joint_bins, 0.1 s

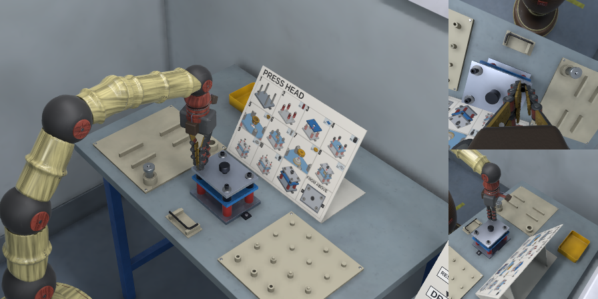R joints 5 10 20 79 0 70 163, 622 -49 131, -1 0 -100, -21 98 0, 9. Torso joints 49. Base. Camera -514 -1050 1470, 59 47 -65, 62 -79 -1

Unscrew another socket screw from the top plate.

128 126 129 130 128 125 84 13 128 128 128 128
